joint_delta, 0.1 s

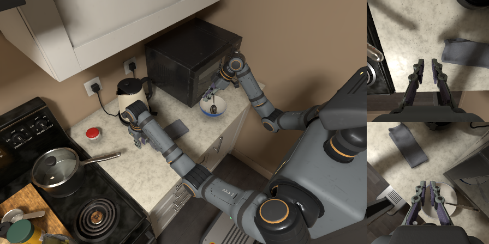R joints 30 17 106 40 -111 -28, 564 -212 1081, 33 34 -88, 71 -70 0, 10. L joints 49 -6 67 -4 -111 3, 638 164 1017, 8 -1 -100, 0 -100 1, 19. Torso joints 785. Camera 181 463 1816, 38 -50 -78, -76 -65 4

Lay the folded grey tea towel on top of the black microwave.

R498469502453492521505 L500500499500499500500
